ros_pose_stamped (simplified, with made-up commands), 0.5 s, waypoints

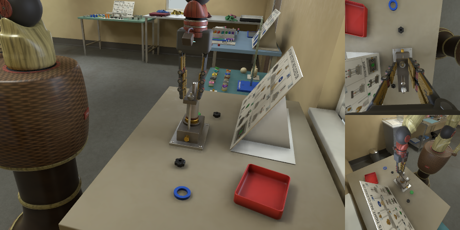R 579 -185 981, 0 0 -100, -96 28 0, 36. Base. Camera 495 -913 1263, 4 89 -44, 100 -3 3
pose: {position: {x: 0.5793, y: -0.1848, z: 0.9809}, orientation: {x: -0.601, y: 0.800, z: 0.000, w: 0.001}}
gripper: {position: 0.0359}
base: {forward: 0.0000, left: 0.0000, turn_left: 0.000}

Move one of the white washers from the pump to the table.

pose: {position: {x: 0.5799, y: -0.1856, z: 0.9784}, orientation: {x: -0.601, y: 0.800, z: 0.000, w: 0.001}}
gripper: {position: 0.0099}
base: {forward: 0.0001, left: -0.0001, turn_left: 0.000}
